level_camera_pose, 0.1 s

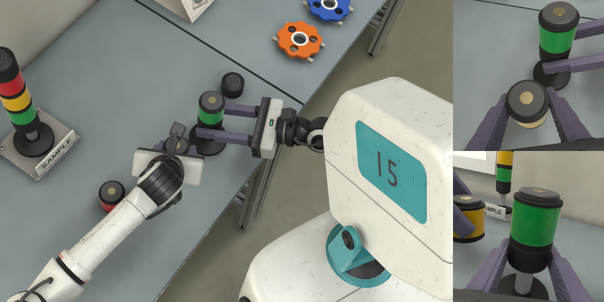R 40 1164 674, -95 21 22, 22 0 97, 55. L -20 1143 588, 9 76 65, 99 0 -13, 55. Base. Camera 1249, 7 89 46, 100 -7 0
R510791419405521522522500597055 L495786397509576565599500487055 B500500500

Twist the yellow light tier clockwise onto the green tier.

R510791419405521522522500597043 L496772400497576565600500505043
